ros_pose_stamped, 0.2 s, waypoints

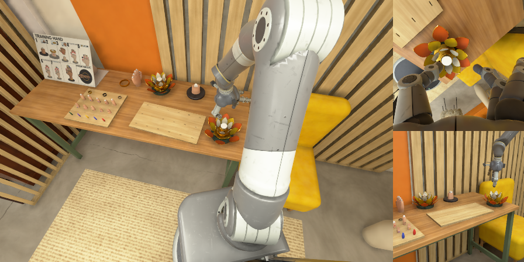R 570 -113 187, 12 -20 -97, 39 -89 23, 69, tips 0 -48 176, 30 125 157, 0 45 178, -30 122 159. Base. Head -10 56. Camera 10 145 882, 55 -10 -83, -17 -98 0
pose: {position: {x: 0.5698, y: -0.1127, z: 0.1871}, orientation: {x: 0.971, y: 0.207, z: 0.037, w: 0.112}}
gripper: {position: 0.0695}
thumb: {thumb_x: 0.0000, thumb_y: -0.0476, thumb_z: 0.1761}
index: {index_x: 0.0303, index_y: 0.1246, index_z: 0.1571}
middle: {middle_x: 0.0000, middle_y: 0.0452, middle_z: 0.1781}
ring: {ring_x: -0.0303, ring_y: 0.1224, ring_z: 0.1591}
base: {forward: 0.0000, left: 0.0000, turn_left: 0.000}
head: {pan: -0.175, tilt: 0.976}

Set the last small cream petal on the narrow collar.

pose: {position: {x: 0.5661, y: -0.1125, z: 0.1911}, orientation: {x: 0.939, y: 0.328, z: 0.046, w: 0.095}}
gripper: {position: 0.0702}
thumb: {thumb_x: 0.0000, thumb_y: -0.0480, thumb_z: 0.1761}
index: {index_x: 0.0303, index_y: 0.1239, index_z: 0.1575}
middle: {middle_x: 0.0000, middle_y: 0.0460, middle_z: 0.1780}
ring: {ring_x: -0.0303, ring_y: 0.1249, ring_z: 0.1567}
head: {pan: -0.177, tilt: 0.976}
